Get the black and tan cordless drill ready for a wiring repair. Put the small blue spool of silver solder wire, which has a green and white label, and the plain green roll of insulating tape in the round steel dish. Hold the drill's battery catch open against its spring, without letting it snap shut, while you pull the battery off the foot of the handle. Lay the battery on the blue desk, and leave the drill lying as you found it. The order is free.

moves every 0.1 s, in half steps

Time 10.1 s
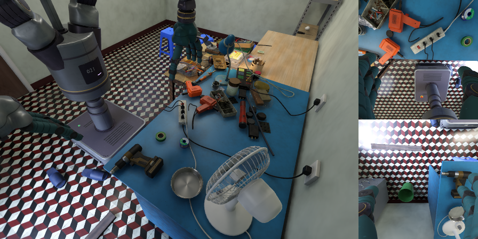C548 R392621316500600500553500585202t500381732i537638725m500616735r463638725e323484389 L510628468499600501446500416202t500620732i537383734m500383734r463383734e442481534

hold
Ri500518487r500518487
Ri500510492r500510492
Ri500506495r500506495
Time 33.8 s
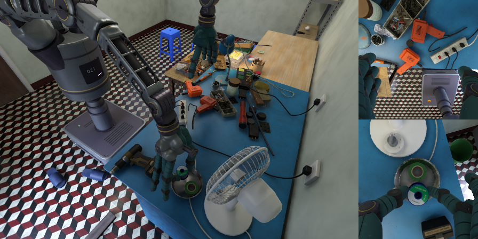C548 R510681336524593472426500433040t500464731i537625732m500532733r463639726e411547423 L537638487499600501446500416202t500620732i537383734m500383734r463383734e454494539

hold
hold
L497496499
hold
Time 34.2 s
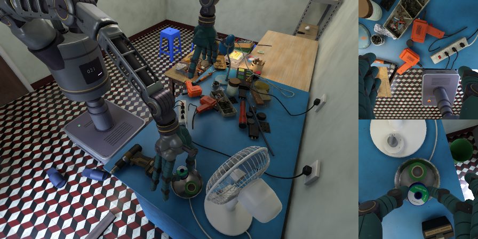C548 R510681336525593472425500434040t500464731i537625732m500532733r463639726e411547423 L537638487499600501446500416202t500620732i537383734m500383734r463383734e454494539

R499498503
hold
hold
hold
hold
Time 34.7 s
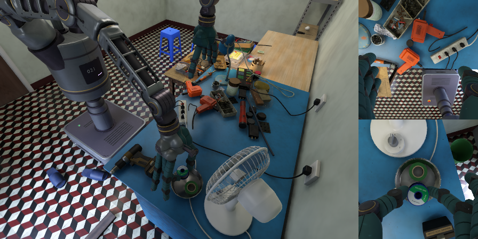C548 R511681337525593472425500434040t500464731i537625732m500532733r463639726e412547423 L537638487499600501446500416202t500620732i537383734m500383734r463383734e454494539

R497514502
R497532502
R495544503
R497538499499500498500
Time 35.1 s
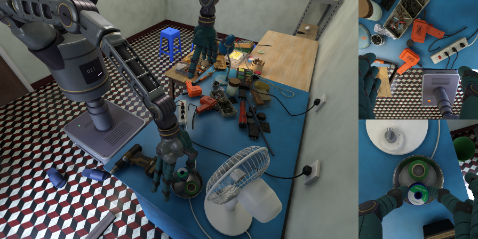C548 R511688337524593472425500434040t500464731i537625732m500532733r463639726e412552423 L537638487499600501446500416202t500620732i537383734m500383734r463383734e454494539

R497530499
R497526499
R501520497
R501514497
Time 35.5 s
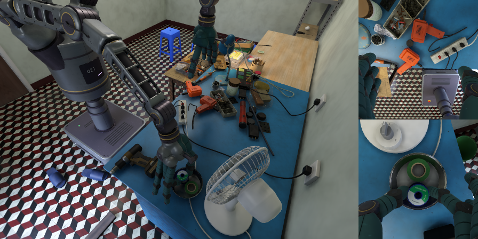C548 R511694337524593472425500434040t500464731i537625732m500532733r463639726e412559422 L537638487499600501446500416202t500620732i537383734m500383734r463383734e454494539

R499506498
hold
hold
hold
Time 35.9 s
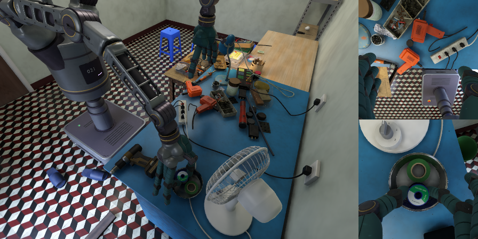C548 R512695336525593472425500434040t500464731i537625732m500532733r463639726e412560422 L537638487499600501446500416202t500620732i537383734m500383734r463383734e454494539

R496496501
hold
R494496499
hold
R494494499
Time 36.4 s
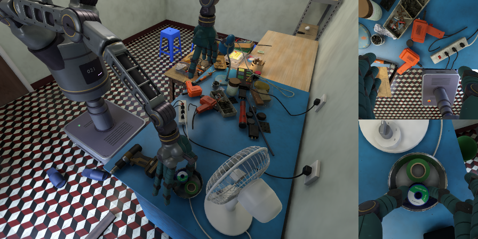C548 R511695336525593472425500434040t500464731i537625732m500532733r463639726e412560422 L537638487499600501446500416202t500620732i537383734m500383734r463383734e454494539

hold
hold
hold
R497496499t500504499m500495499r500502499
Rt500501500m500499500r500501500
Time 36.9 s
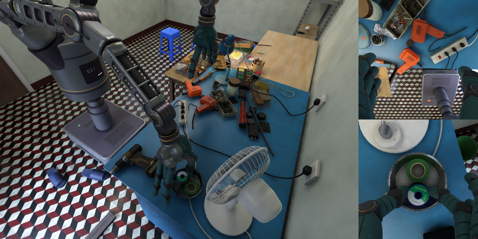C548 R511695336525593472425500434040t500464731i537625732m500532733r463639726e412560422 L537638487499600501446500416202t500620732i537383734m500383734r463383734e454494539

Rt500499500m500501500
Rt500498500m500501500
Rt500497500m500502500r500502499
Rt500497500m500502500
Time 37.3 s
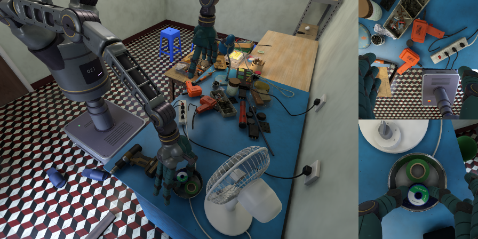C548 R511695336525593472425500434045t500461731i537625732m500535734r463635729e412560422 L537638487499600501446500416202t500620732i537383734m500383734r463383734e454494539

Rt500494500i500516492m500506500r500511493
Ri500525486m500507500r500519487
Ri500529482r500514490
Ri500520485m500502500r500516487
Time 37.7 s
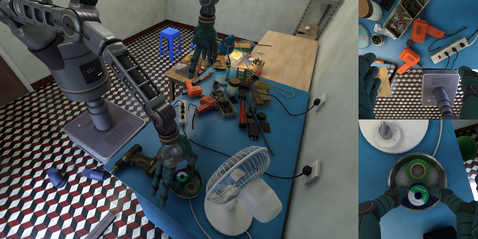C548 R511695336525593472425500434056t500456731i537644722m500541734r463648720e412560422 L537638487499600501446500416202t500620732i537383734m500383734r463383734e454494539

R499496498i500513489r500512490
R501492494i500508493r500512490
R503486493r500506494
R504478492i500503498r500505495
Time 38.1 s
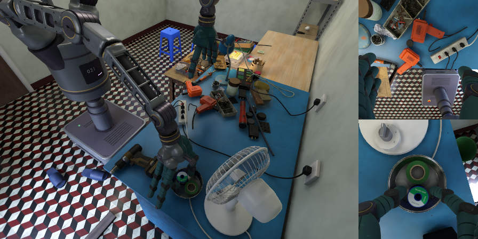C548 R512694335525593472425500434058t500456731i537663707m500542734r463661710e411561421 L537638487499600501446500416202t500620732i537383734m500383734r463383734e454494539

R503468493r500505496
R501458494r500504496
R500452500r500505495
R498452501
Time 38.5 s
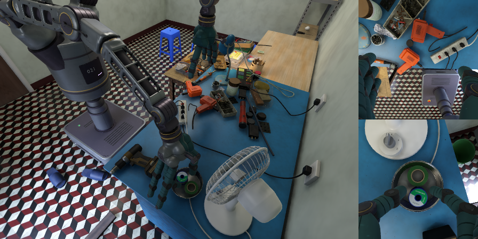C548 R513687334525593472425500434058t500456731i537664707m500542734r463662708e411557421 L537638487499600501446500416202t500620732i537383734m500383734r463383734e454494539

R496466501
R494480499
hold
hold
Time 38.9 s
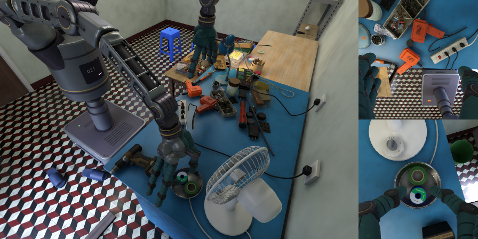C548 R513683334525593472425500434058t500456731i537664707m500542734r463664706e411554421 L537638487499600501446500416202t500620732i537383734m500383734r463383734e454494539

hold
R497486502t500493500m500507500 L484494479497502495500
R497478502t500488500m500512500 L469494453492502491500e489484498
R490468507501498502500t500483500m500516500 L451494427487504484500e477470494
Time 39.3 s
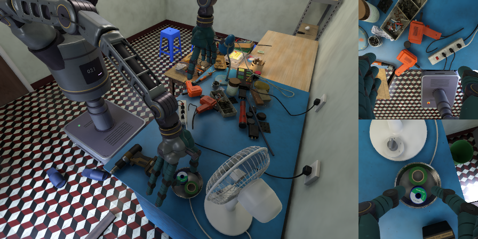C548 R513681334525593472425500434070t500450731i537664707m500548734r463664706e411552421 L534638483502600498446499416202t500619732i537383734m500383734r463383734e453491540

R479466509504496502500t500482500m500517500 L444496415485506481500e471466486
R469470511508494504500t500481500m500518500 L437500405485506481500e467468476
R459476510509492506500t500484500m500516500 L437504405485506481500
R454482514510490508500 L437512402483506482500
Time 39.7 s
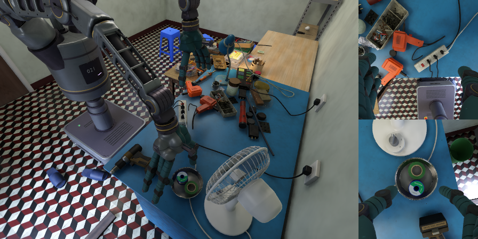C548 R508676336524594476428501431112t500429732i537664707m500569734r463664706e409543421 L523639465515598487442498418202t500619732i537383734m500383734r463383734e445483536

R453482517510490508500 L440518406483506482500
R452486515513492508500 L439524408483504482500
R452490518513492508500 L440528410485504481500
R450496514513490508500 L440534410485506481500
